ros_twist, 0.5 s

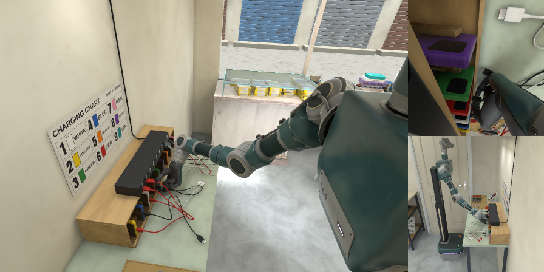R 543 -355 47, 53 84 -13, -20 -3 -98, 2, tips 16 35 106, 18 58 108, 7 45 63, -10 43 56, -22 42 51. Base. Camera 291 280 731, 9 -84 -54, -99 -12 3

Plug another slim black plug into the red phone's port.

twist: {linear: {x: 0.002, y: -0.002, z: -0.001}, angular: {x: 0.00, y: 0.00, z: 0.00}}
gripper: {position: 0.001}
thumb: {thumb_x: 0.000, thumb_y: 0.000, thumb_z: 0.000}
index: {index_x: 0.000, index_y: 0.000, index_z: 0.000}
middle: {middle_x: 0.000, middle_y: 0.000, middle_z: -0.003}
ring: {ring_x: 0.000, ring_y: 0.000, ring_z: 0.000}
little: {little_x: 0.000, little_y: 0.000, little_z: 0.000}
cmd_vel: {linear: {x: 0.000, y: 0.000}, angular: {z: 0.000}}
